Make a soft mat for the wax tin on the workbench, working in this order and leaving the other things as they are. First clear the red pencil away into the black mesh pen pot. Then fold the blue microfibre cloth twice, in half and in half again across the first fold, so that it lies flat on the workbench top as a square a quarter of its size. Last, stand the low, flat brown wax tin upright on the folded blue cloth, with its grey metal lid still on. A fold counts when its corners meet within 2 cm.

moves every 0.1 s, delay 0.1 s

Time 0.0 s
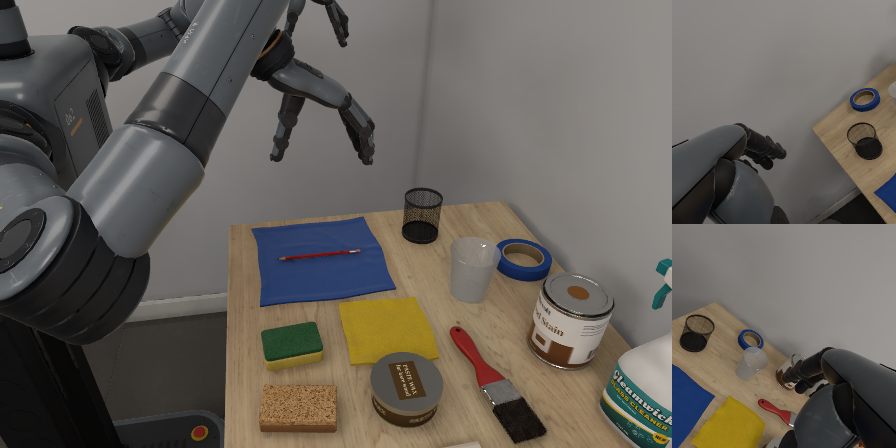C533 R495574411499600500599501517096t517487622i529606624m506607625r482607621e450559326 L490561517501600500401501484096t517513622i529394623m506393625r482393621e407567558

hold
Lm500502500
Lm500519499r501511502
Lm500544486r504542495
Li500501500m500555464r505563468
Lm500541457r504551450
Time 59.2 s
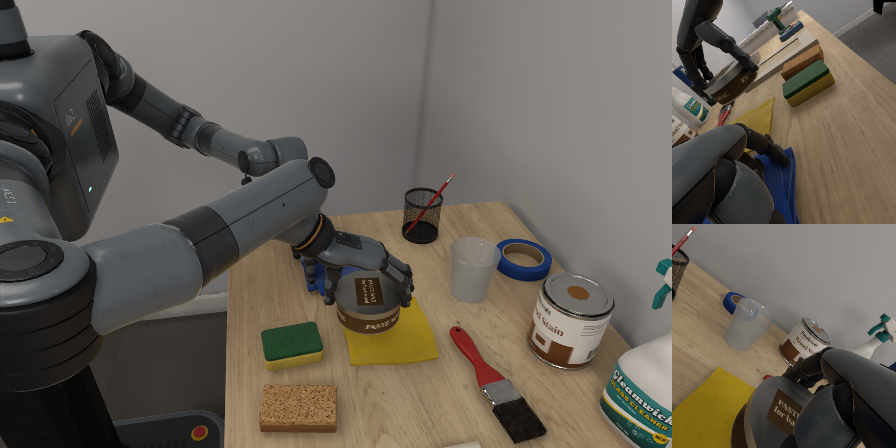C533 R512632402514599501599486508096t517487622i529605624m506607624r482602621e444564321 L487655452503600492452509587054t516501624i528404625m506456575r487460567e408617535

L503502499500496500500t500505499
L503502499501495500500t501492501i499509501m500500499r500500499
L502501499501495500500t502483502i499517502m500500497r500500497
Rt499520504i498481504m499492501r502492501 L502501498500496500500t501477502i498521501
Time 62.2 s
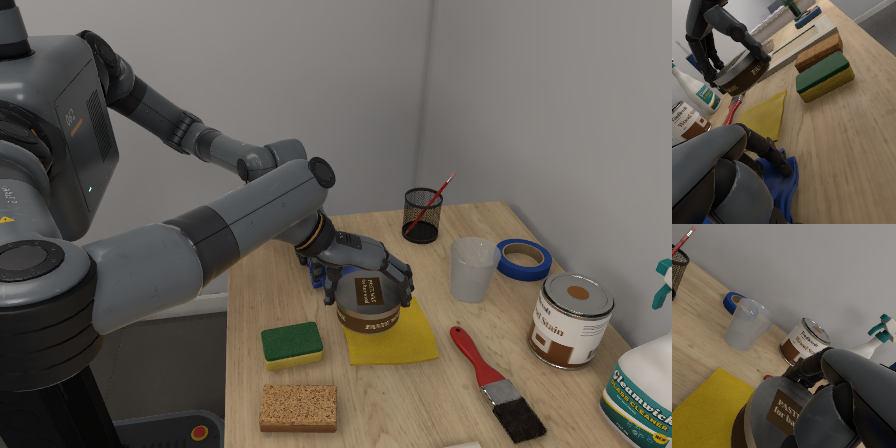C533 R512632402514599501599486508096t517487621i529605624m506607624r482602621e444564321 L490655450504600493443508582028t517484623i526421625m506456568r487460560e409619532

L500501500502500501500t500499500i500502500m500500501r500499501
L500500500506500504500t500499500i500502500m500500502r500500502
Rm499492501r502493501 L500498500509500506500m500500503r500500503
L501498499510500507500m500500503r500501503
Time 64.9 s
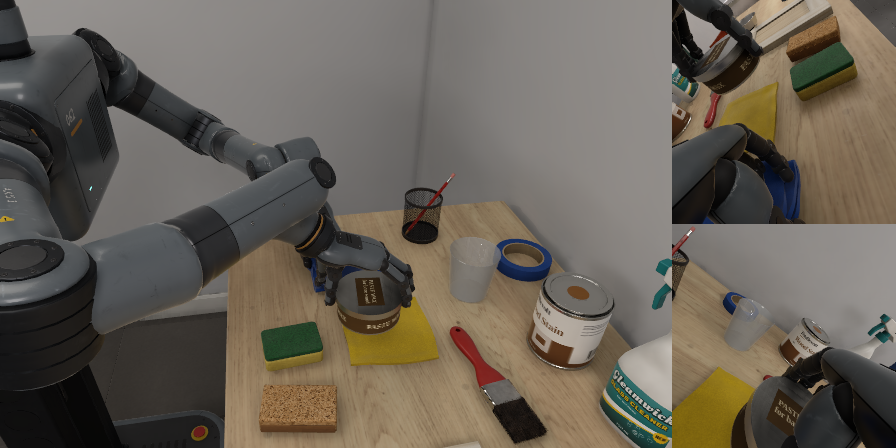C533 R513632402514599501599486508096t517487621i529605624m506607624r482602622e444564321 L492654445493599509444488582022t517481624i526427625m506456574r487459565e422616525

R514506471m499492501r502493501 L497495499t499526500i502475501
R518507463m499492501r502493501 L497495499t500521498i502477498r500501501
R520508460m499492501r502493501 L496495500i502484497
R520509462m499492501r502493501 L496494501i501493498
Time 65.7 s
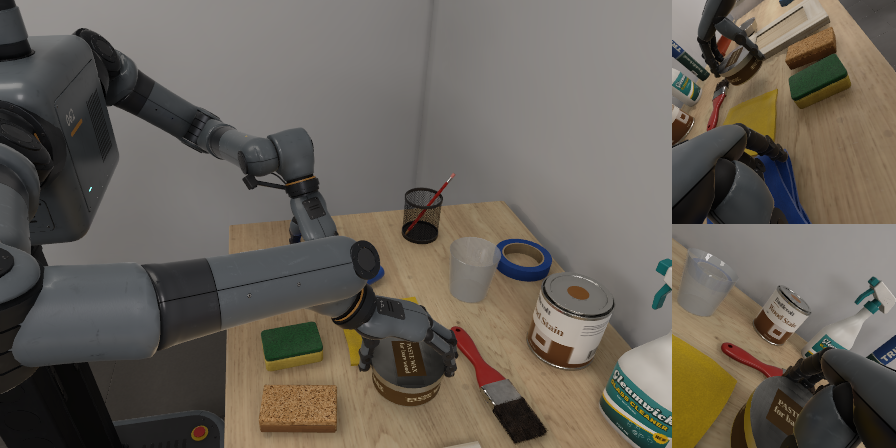C533 R526642377514599501599486508096t518487621i529605624m506607625r482602622e436562317 L488649445493599509444489582064t516508623i529398625m506456575r487460567e421616526

R500520500 L497491508495508497500
R499515501 L497490509494510497500
R499511501 L498491509495509497500
R499508500 L498494506496507497500
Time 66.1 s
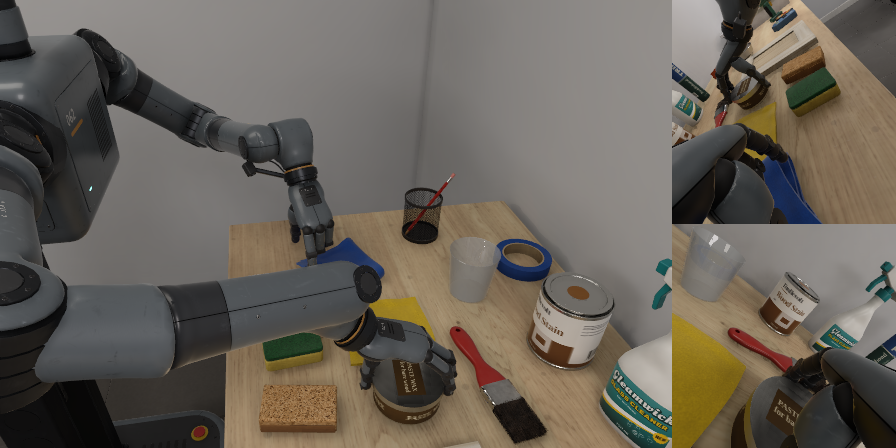C533 R526651377514599501599486508096t518487621i529605624m506607625r483602622e438566317 L488645448498600502454497589064t516508623i529399625m506456575r487460567e418614531

R499504500 L499497503
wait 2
L500500500
hold
Lt505497501i500497500m500500501
Rt498521504m499493500r502492501 Lt532478502i501486495m500500515r500500506
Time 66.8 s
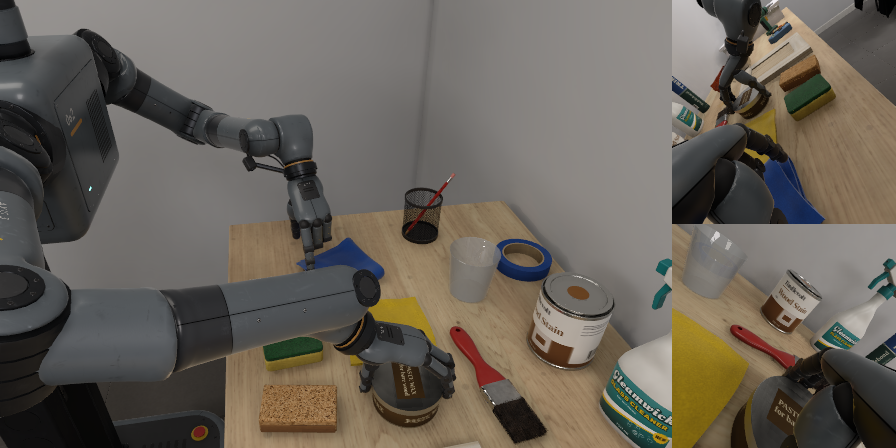C533 R526652377514599501599486507096t518487621i529605624m506607625r483602621e438568318 L487644449500600500458500591064t516508623i529399625m506456575r487460567e417613533

Rm499493500r502492501 Lt555450490i503476488m500471544r500491532
Rm499493500r502492501 Lt553425470i503469480m500419542r497450552
Rm499492501r502492502 Lt519415454i503473478m500400513r492408531
Rm499492501r502492502 Lt487434460m500424486r492410499
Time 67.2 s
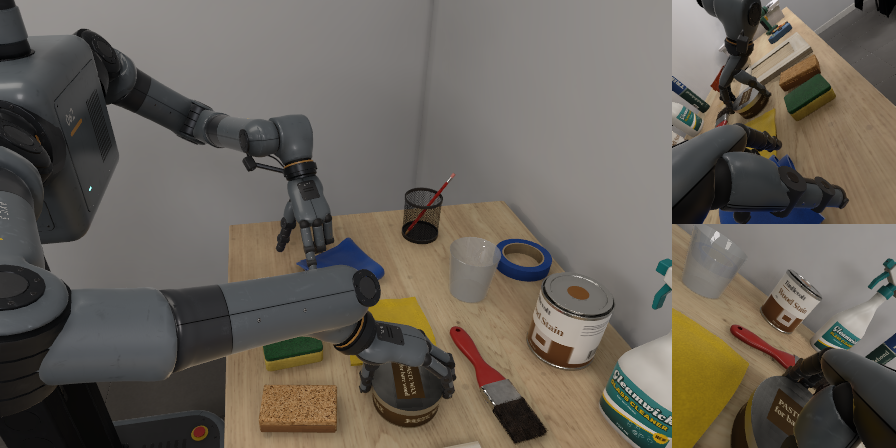C533 R526652377514599501599486507096t517487621i529605624m506607624r482602621e438568318 L487644449500600500458500591045t572464614i531377615m506428621r487450602e417613533

Rm499492501r502492502
Rm499492501r502493501 Lt489490494i500500499m500493494
Rm499492501r502493501 Lt496505506i498520515m500521512r501505504
Rm499492501r502493501 Lt494520512i494551526m500568515r504544518
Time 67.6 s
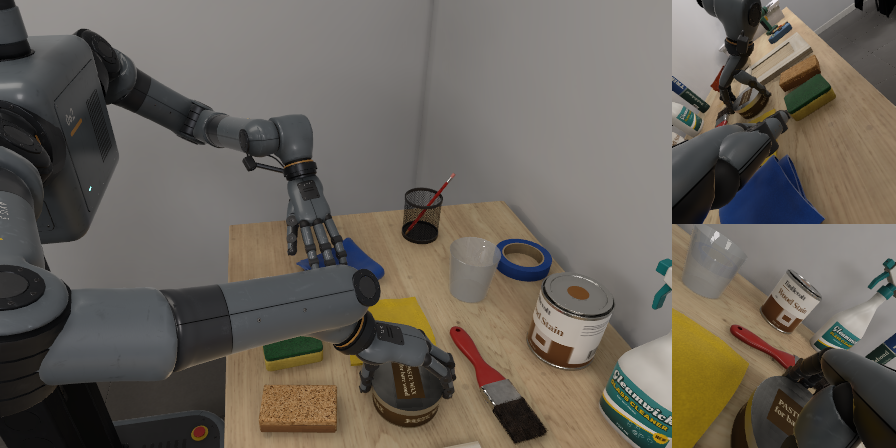C533 R526652377514599501599486507096t517487621i529605624m506607624r482602622e438568318 L487644449500600500458500591025t562399575i533362603m506352607r479361602e417613533

Rm499492501r502493501 Lt483533512i493572519m500595483r508586499
Rm499492501r502493501 Lt471542503i494567505m500576456r507585463
Rm499492501r502493501 Lt469539495m500535456r504551452
Rm499492501r502493501 Lt480523494
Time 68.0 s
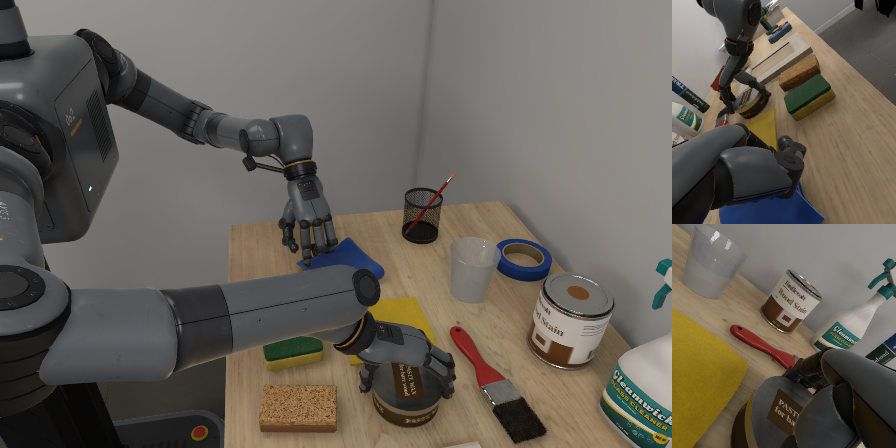C533 R526652377514599501599486507096t517487621i529605624m506607624r482602622e438568318 L487644449500600500458500591000t546430588i525434628m506449598r486446603e417613533

Rm499492501r502493501 Li500502499m500501493
Rm499492501r502493501 Lt490504494i500494502m500500497r500501494
R500499500m499492501r502493501 Lt490503496i501493503r500500495
Rm499492501r502493501 Lt490502494
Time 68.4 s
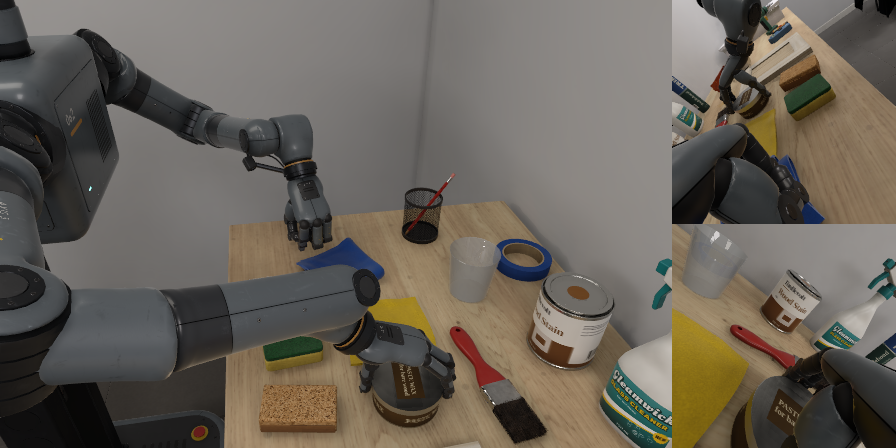C533 R526652377514599501599486507096t517487621i529605624m506607624r482602622e438568318 L487644449500600500458500591000t535452587i523463619m506456576r487460570e417613533

Rm499492501r502493501 Lt490503496
Rm499492501r502492501 Lt490502494i501492504
Rm499492501r502492501 Lt490502496i501493504
Rm499493500r502492501 Lt490502494i500494503
Rm499493500r502492501 Lt490502496
Rm499493500r502492501 Lt490502495i500494503
Rt500515504i499487504m499495501r501495501 Lt490502497
Rt500504501i500496501m500498500r500498500 Lt490501496
Rt500500501i500499500m500501500r500501500 Lt490502497
